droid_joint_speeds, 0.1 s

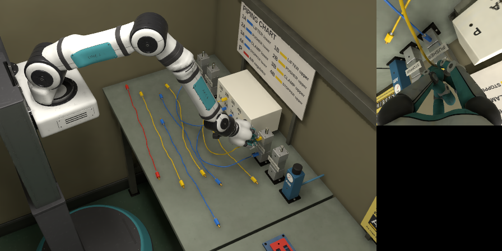R joints 33 62 93 -54 -25 30, 684 -304 147, 69 -5 -72, 72 -5 69, 24, tips 0 32 91, 7 -5 147, -3 -11 124, 8 -14 107, -9 -4 147. Torso joints 940. Base. Camera -76 -1137 1398, 34 60 -73, 87 -49 0

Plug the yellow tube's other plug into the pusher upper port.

[0.00, 0.00, -0.01, -0.01, 0.01, 0.02, 0.81, 0.000, 0.000, 0.000, 0.000, 0.000, 0.000, 0.000, 0.000, 0.000, 0.000, 0.000, 0.000, 0.000, 0.000, 0.000, 0.000, 0.000, 0.000, 0.00]
